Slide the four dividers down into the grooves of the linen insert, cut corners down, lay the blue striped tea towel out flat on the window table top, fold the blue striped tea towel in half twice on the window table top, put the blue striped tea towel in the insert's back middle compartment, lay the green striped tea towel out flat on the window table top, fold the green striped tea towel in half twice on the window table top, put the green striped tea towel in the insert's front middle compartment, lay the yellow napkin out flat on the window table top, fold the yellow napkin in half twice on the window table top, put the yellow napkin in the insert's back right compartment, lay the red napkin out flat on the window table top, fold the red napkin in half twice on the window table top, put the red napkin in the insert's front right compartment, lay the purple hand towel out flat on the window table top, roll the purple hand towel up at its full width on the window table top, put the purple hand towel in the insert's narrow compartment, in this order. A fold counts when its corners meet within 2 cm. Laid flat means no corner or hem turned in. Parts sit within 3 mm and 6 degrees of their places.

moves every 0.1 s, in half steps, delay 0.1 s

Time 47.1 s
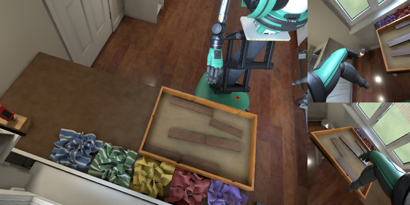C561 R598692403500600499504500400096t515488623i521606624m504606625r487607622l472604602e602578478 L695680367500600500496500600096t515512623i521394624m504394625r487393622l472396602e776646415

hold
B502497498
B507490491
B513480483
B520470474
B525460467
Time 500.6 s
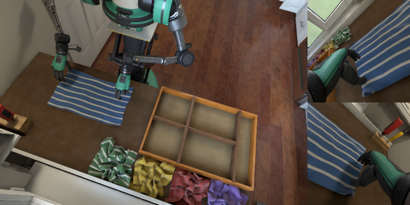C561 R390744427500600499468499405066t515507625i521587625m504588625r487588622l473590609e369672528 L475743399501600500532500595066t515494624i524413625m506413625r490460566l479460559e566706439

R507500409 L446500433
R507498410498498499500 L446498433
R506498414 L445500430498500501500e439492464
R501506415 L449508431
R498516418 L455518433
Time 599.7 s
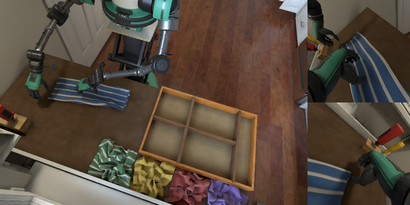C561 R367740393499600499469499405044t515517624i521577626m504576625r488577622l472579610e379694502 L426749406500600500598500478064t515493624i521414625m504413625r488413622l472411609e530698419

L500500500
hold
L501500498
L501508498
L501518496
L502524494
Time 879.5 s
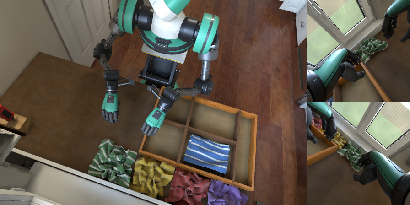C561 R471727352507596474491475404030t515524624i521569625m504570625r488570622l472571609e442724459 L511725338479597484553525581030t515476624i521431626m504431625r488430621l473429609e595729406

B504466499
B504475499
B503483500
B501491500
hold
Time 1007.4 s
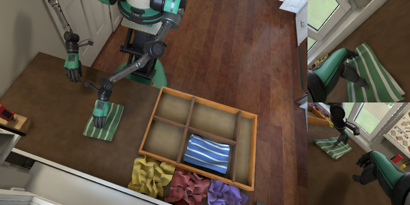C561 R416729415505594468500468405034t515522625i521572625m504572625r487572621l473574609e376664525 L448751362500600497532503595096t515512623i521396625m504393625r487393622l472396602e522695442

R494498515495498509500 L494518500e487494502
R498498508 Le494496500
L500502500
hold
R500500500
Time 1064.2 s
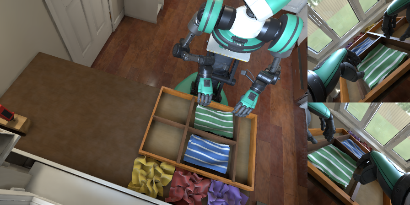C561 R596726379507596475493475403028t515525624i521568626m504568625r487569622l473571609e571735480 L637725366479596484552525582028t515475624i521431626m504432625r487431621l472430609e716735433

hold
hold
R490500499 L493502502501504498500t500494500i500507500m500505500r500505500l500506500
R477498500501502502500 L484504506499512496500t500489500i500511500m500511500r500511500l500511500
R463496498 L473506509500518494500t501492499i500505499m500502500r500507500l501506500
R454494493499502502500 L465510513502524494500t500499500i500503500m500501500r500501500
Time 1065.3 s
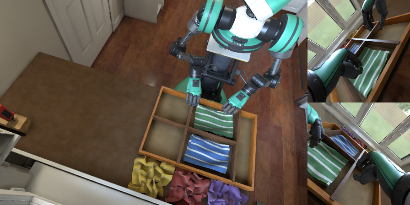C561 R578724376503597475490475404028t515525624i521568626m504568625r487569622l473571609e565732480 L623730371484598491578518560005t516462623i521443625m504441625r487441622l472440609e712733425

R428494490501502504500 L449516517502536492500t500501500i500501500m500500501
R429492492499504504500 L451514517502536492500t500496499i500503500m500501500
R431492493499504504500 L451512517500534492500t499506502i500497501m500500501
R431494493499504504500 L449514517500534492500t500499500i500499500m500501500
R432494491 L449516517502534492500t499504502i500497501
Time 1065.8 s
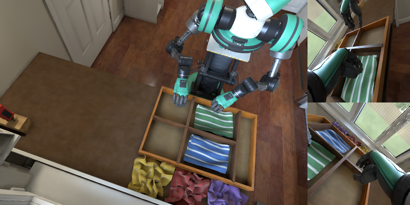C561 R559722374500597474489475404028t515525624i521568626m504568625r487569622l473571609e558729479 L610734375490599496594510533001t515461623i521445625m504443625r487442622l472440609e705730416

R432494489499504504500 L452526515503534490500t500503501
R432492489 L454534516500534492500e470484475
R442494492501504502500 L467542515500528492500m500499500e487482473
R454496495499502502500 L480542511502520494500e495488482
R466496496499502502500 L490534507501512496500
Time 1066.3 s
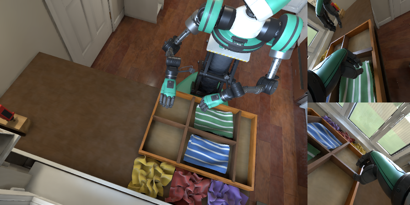C561 R542721371497597474486474404028t515525624i521568626m504568625r487569622l473571609e552725478 L599744380499600499600501504006t515464624i521443626m504442625r487442622l472440609e697726408

R475496499499502502500 L492524506501508498500
L495512505
R496500501 L498504501500502500500
R500500500
hold
hold
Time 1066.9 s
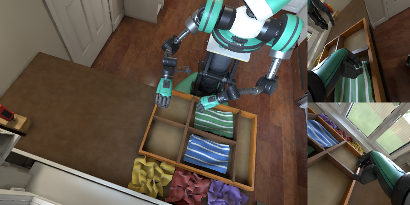C561 R538721371496597474486474405028t515525624i521568626m504568625r487569622l473571609e551724478 L598747381500600500600500499006t515464624i521443626m504442625r487442622l472440609e696726408

L500500500
L500502500
L501506502
L501510502
L501510502
L499510502
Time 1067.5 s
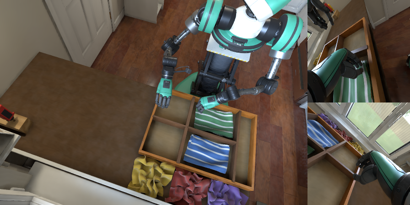C561 R538721371496597474486474405028t515525624i521568626m504568625r487569622l473571609e551724478 L598749381500600500600500499006t515464624i521443626m504442625r487442622l472440609e696726408

L499510502
L500510500
L500510500
L499510502
L499510502
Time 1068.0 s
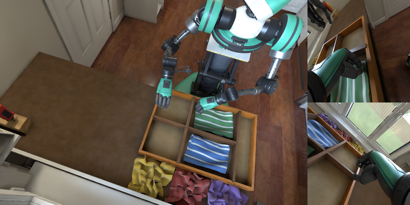C561 R538721371496597474486474405028t515525624i521568626m504568625r487569622l473571609e551724478 L598751381500600500600500499006t515464624i521443626m504442625r487442622l472440609e696727409

hold
L500504500
Li500499500
hold
L500500500
Li501498500
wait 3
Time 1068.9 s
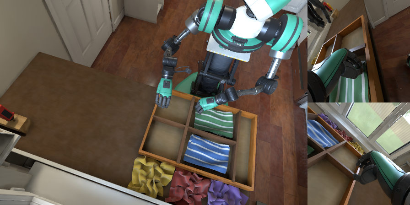C561 R538721371496597474486474405028t515525624i521568626m504568625r487569622l473571609e551724478 L598752381500600500600500499006t515464624i521443625m504442625r487442622l472440609e696727410

hold
Li500499501
hold
Li499499501
Lt500500501
L500502500
L499502502
L498502501i500498500
L495502503
L493502502t500500499
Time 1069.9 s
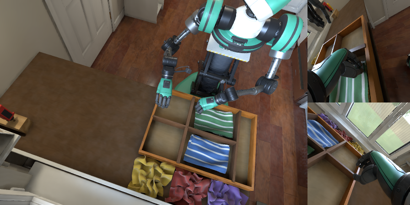C561 R538721371496597474486474405028t515525624i521568626m504568625r487569622l473571609e551724478 L597752381500600500600500499006t515464625i520443625m504442625r487442622l472440609e696727410

Li501498501
hold
Lt501499500
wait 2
L499492502
L499484502
L498472501i500499500e501488484
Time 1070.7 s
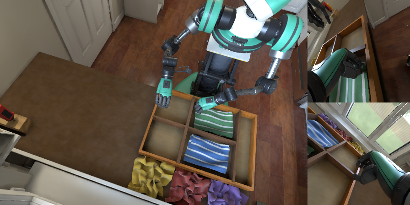C561 R538721371496597474486474405028t515525624i521568626m504568625r487569622l473571609e551724478 L597752382500600500600500499006t515464625i521442626m504442625r487442622l472440609e695727409

L498464499i500501500e500486479
L501458498499498502500
L505456497499494502500
L513458491499484504500i500501499
L520464487498476506500
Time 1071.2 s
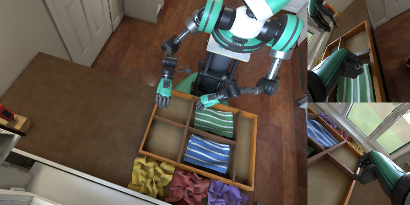C561 R538721371496597474486474405028t515525624i521568626m504568625r487569622l473571609e551724478 L597741381499600499600501503006t515463625i521442626m504442625r487442622l472440609e696724406

L525470484498472508500
L524472480498472508500
L524476480498470508500
L524476482498470506500
L524478482498470506500
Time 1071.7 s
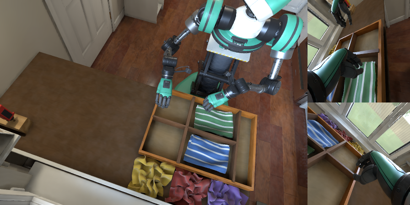C561 R538721371496597474486474405028t515525624i521568626m504568625r487569622l473571609e551724478 L602735377493600497596508525006t515463625i521443625m504442625r487442622l472440609e700726408

L524476482498472508500
L521480485498476506500
L516482488498478506500
L511488491499484504500
L510492494499490502500
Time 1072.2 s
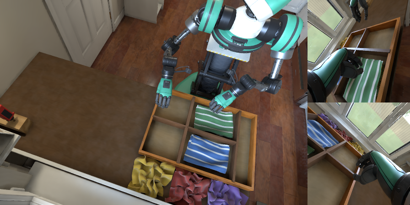C561 R538721371496597474486474405028t515525624i521568626m504568625r487569622l473571609e551724478 L608729372488599493587514547006t515463625i521443625m504442625r487442622l472440609e704727410

hold
L502498499500498500500
L500498500
hold
hold
hold
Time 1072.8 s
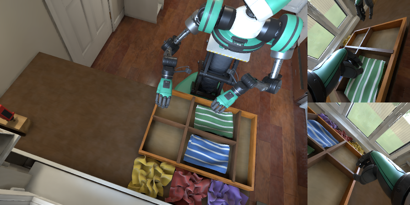C561 R538721371496597474486474405028t515525624i521568626m504568625r487569622l473571609e551725478 L609728372488599493585514551006t515463625i521443625m504442625r487442622l472440609e704728411

B501498500
B506492500
B513482500
B520472500
B525464501
B530457501
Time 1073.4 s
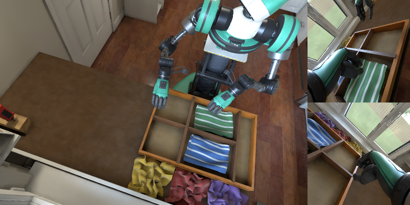C561 R531720369495596474486474405028t515525624i521568626m504568625r487569622l473571609e543725475 L602728369487599492585515551006t515463625i521443625m504442625r487442622l472440609e696728409

B534451501
B538447501
B539445501
B540443501
B539444501
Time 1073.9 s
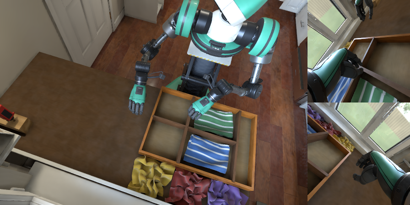C561 R501721360496597474486474404028t515525624i521568626m504568625r487569622l473571609e514725466 L572728360488599492584515551006t515463625i521443625m504442625r487442622l472440609e667728400

B538447500
B534452500
B530457501
B524465501
B519474500
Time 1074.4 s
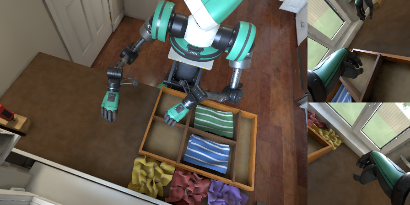C561 R470721350496597474486474404028t515525624i521568626m504568625r487569622l473571609e483725457 L541728351488599493584514552006t515463625i521443625m504442625r487442622l472440609e636728391

B512483500
hold
hold
hold
hold
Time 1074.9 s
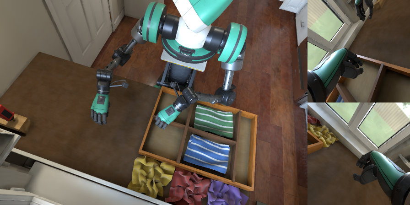C561 R461721347496597474486474404028t515525624i521568626m504568625r487569622l473571609e474724454 L532728348488599493584514552006t515463625i521443625m504442625r487442622l472440609e627728388

hold
hold
hold
hold
hold
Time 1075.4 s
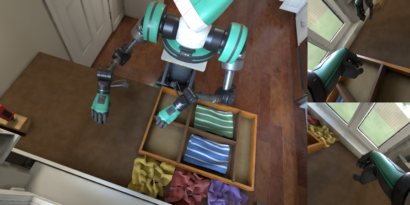C561 R462721347496597474486474404028t515525624i521568626m504568625r487569622l473571609e474725454 L532728348488599493584514552006t515463625i521443625m504442625r487442622l472440609e627728388

hold
hold
R505500495500498500500t500495500i500505500m500505500r500505500l500505500 L503498490500498500500t500506500i500494500m500495500r500494500l500495500
R512502489502494501500t500494500i500506500m500506500r500506500l500506500 L505498481500496500500t500512500i500488500m500489500r500489500l500492500
R518504482504492501500 L511498470500494500500t500516500i500484500m500487500r501490500l499486500
R524506476504490501500t500498500 L513498460501494498500m500489500r500490500l500489500
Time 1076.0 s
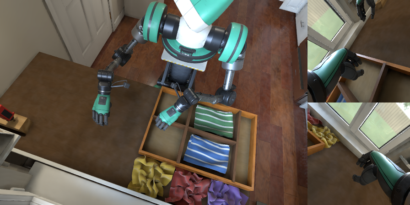C561 R463721346496597475489475404038t515520624i521573626m504573625r487574622l473576609e474724453 L533728346488599492583514553022t515472625i521434625m504435625r487434622l472433609e627727388

R529506471504486499500 L514494452501492498500r500493500l500492500
R532506468504484499500 L515494446502490499500m500497500r500495500
R533508466504484499500 L516494444502488501500
R533508466504484501500 L515494440500488500500
R533506466504484501500 L515496440501490498500
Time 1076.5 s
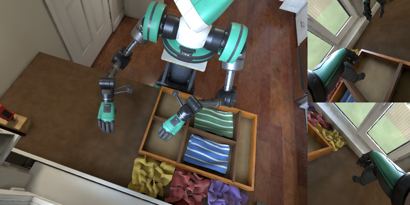C561 R471723338499598479501479402040t515519624i521574626m504574625r487575622l473576609e474722445 L537727333489599493579513560040t515481625i521426625m504426625r488425622l472423609e627725384

R533506466504484501500 L516496442501490498500
R533508464504486499500 L518494443501490498500
R533508464504486499500 L520494445500490500500
R533506464506484502500 L520494445500488500500
R535506466506484502500 L520494445501488498500
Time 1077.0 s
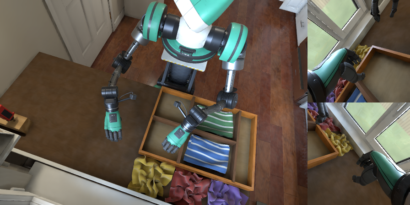C561 R480726329501599484515484402040t515519624i521574626m504574625r487575622l473576609e475720436 L542726318491599493573511567040t515481625i521426625m504426625r488425622l472423609e625721379

R535506464504484501500 L518494443501490498500
R535508464504484499500 L518494443501490498500
R533506464504484499500 L518494443498488499500
R533506466504486501500 L518494443498488499500
R530506469504488501500 L515496448500492500500
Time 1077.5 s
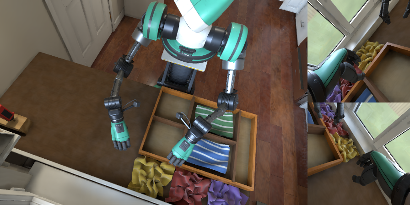C561 R489728319503599489530489405040t515519624i521574626m504574625r487575622l473576609e479715423 L547724301493600493565510575040t515481625i521426625m504426625r488425622l472423609e623715373

R524506476502488501500 L511496460501494498500
R518502482502492499500 L508496471501494498500
R512502489502494501500 L505496481
L503498490
hold
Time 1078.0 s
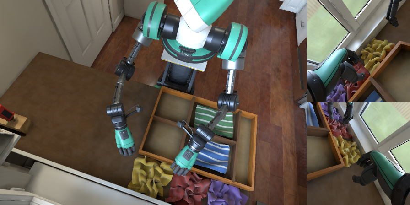C561 R494729315503600492537491407040t515519624i521574626m504574625r487575622l473576609e482712418 L549724294495600493563508578040t515481625i521426625m504426625r488425622l472423609e621712371

hold
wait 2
R504500499500496500500t500503500i500497500m500497500r500497500l500497500
R507502496500490500500t500504500i500498500m500499500r500495500l500495500
R513504491499482502500t501514497i500493498m500497499l500496500
R516506488499478504500t500503500i500497500m500497500
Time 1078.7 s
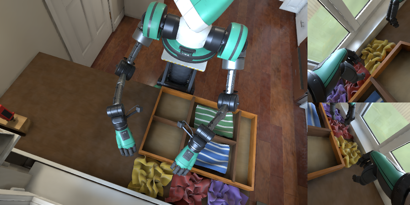C561 R494729314503600492540491409036t515522624i521572626m504573625r487572622l473574609e482712417 L549724294495600493563509577040t515481625i521426625m504426625r488425622l472423609e621712371

R520508487499474504500t500507499i500495500
R523508486499472504500t499496502i500501501m500499501
R525508484499470504500t500496501m500499500
R525510486498468506500
R525512486498468506500t500498500
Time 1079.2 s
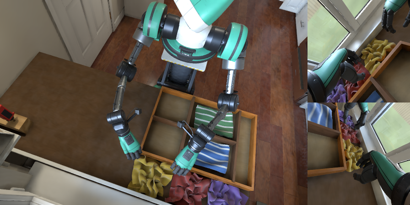C561 R499731311502600492560492421028t515526625i521569625m504570625r487570622l473572609e484707412 L549724294495600493563509578040t515481625i521426625m504426625r488425622l472423609e621712371

R521510485501470504500
R523506484501470504500
R525506484499468504500
R525508486499468504500
R523510486498470506500
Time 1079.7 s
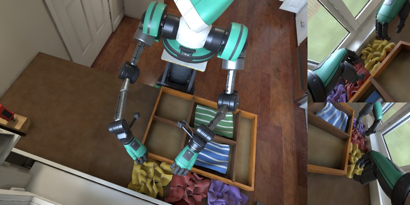C561 R506734306500600492582496443030t515524625i521569626m504569625r487570622l473572609e491698402 L549724294495600493563509578040t515481625i521426625m504426625r488425622l472423609e621712371

R521518485498472506500
R520526487499476504500
R515530492499486502500
R509530498
R504526501
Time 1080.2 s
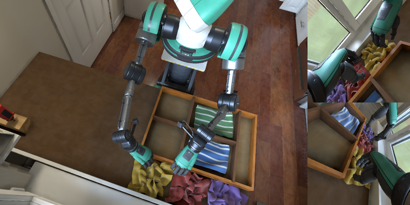C561 R511741303498600491592498461030t515524625i521569626m504569625r487570622l473572609e497690396 L549724294495600493563509578040t515481625i521426625m504426625r488425622l472423609e621712371

R502518501
hold
R502502501
hold
hold
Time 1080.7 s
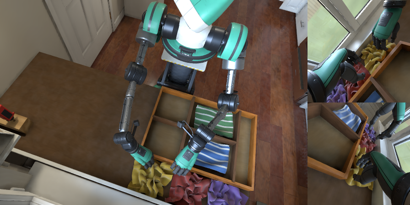C561 R511744303498600491592498460030t515524625i521569626m504569625r487570622l473572609e498690396 L549724294495600493563509577040t515481625i521426625m504426625r488425622l472423609e621712371

hold
R500500500
R498502499
R500504500
R500506500
R500508500
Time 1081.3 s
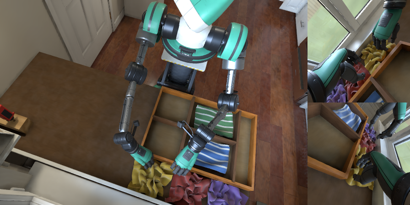C561 R511745303498600491592498460030t515524625i521569626m504569625r487570622l473572609e498690396 L549724294495600493563509577040t515481625i521426625m504426625r488425622l472423609e621712371

R500510500
R500510500
R500512500
R500510500
R500510500
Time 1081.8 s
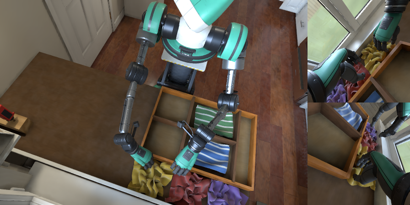C561 R511748303498600491592498460030t515524625i521569626m504569625r487570622l473572609e499689395 L549724294495600493563509577040t515481625i521426625m504426625r488425622l472423609e621712371

R500510500
R500510500
R498510499
R498510499e517464484
R502508501
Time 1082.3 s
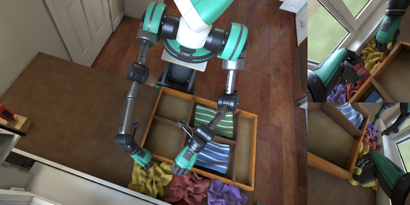C561 R511750303498600491592498460030t515524625i521569626m504569625r487570622l473572609e501687394 L549724294495600493563509577040t515481625i521426625m504426625r488425622l472423609e621712371

R503510503
R501510502
R499508502
hold
R501504502
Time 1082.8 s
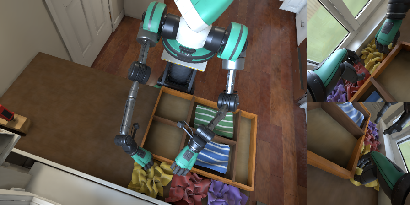C561 R511753304498600491592498460030t515524625i521569626m504569625r487570622l473572609e502685393 L549724294495600493563509577040t515481625i521426625m504426625r488425622l472423609e621712371

R501502502501500502500e505492497
hold
R500498500500500500500
hold
hold
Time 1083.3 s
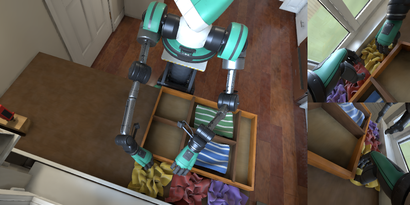C561 R511753304497600491592499460030t515524625i521569626m504569625r487570622l473572609e503684393 L549724294495600493563509577040t515481625i521426625m504426625r488425622l472423609e621712371

Rt500503500i500497500m500498500r500497500l500497500
Rt500506500i500494500m500496500r500495500l500495500
Rm500496500r500495500l500495500
Rt500505500i500494500m500496500r500495500l500495500
Rt500505500i500494500m500496500r500495500l500495500
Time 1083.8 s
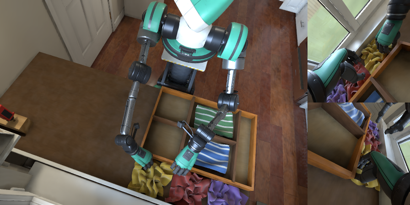C561 R511753304497600491592499460020t515530625i521564626m504565625r487565622l473567609e503684393 L549724294495600493563509577040t515481625i521426625m504426625r488425622l472423609e621712371

Rt500505500i500494500m500496500r500495500l500495500
Rt500505500i500494500m500496501r500495500l500495500
Rt500505500i500494500m500496501r500494500l500495500
Rt500505500i500493500m500495500r500494500l500495500
Rt500505499i500493499m500494499r500494500l500495500
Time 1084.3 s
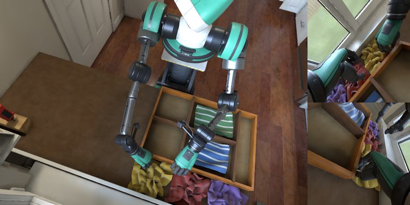C561 R511753304497600491592499460005t515537625i521555626m504559626r487556622l473559609e503684393 L549724294495600493563509577040t515481625i521426625m504426625r488425622l472423609e621712371

Rt500506499i500493498m500494499r500494500l500495500
Rt500506500m500495500r500494500l500495500
Rt500502499i500497499m500495500r500495499l500495500
Rm500494500l500496500
Rt500506498i499497499m500498499
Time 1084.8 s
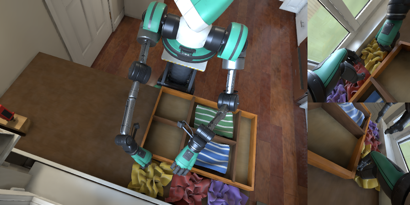C561 R511753304497600491592499460000t515537626i522552626m504552626r487548622l473551609e503684393 L549724294495600493563509577040t515481625i521426625m504426625r488425622l472423609e621712371

Rt501518495i499492497m500497498
Rt503529489i498486494m501495496
Rt504536483i498481491m501492495
hold
hold
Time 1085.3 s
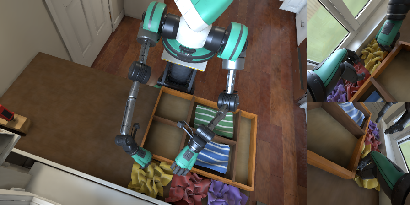C561 R511753304497600491592499460000t515539625i520553626m504551625r487547621l473549609e503684393 L549724294495600493563509577040t515481625i521426625m504426625r488425622l472423609e621712371

hold
R499492498500502500500e488516507
R495482495498504499500e475534516
R494476498498506499500e464546523
R491468502499510498500e461544526
R483468508499516498500e458540530
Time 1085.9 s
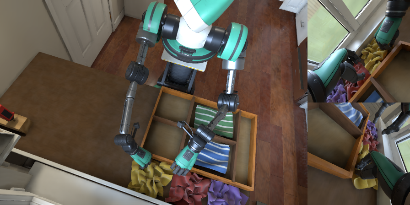C561 R510750303497600490591499458000t514539625i519553626m504551625r487547621l473549609e498690396 L549724294495600493563509577040t515481625i521426625m504426625r488425622l472423609e621712371

R473472509499520496500
R462482510499524496500
R457494511502526494500 L499502502500498500500
R453500512504526495500 L500500500
R453500512504526495500
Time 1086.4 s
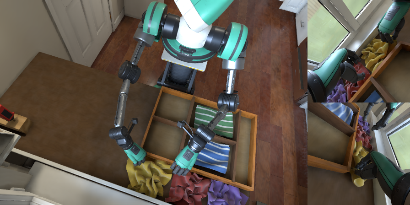C561 R503745305499600491581496442000t514539625i519553626m504551625r487547621l473549609e489698403 L549724294495600493562509578040t515481625i521426625m504426625r488425622l472423609e621712371

R456500510504526495500
R456500510501526496500
R456500510501526496500
R455498512504524495500
R462498510504522495500
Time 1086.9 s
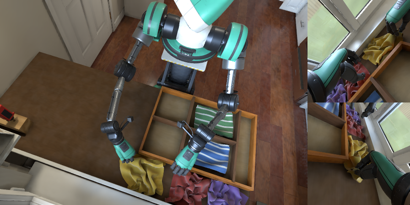C561 R491745308501600493565494425000t515539625i519553626m504551625r487547621l473549609e482703410 L549724294495600493562509578040t515481625i521426625m504426625r488425622l472423609e621712371

R469498508501518496500
R480500505501514498500
R486500504500510500500
R493500502
hold
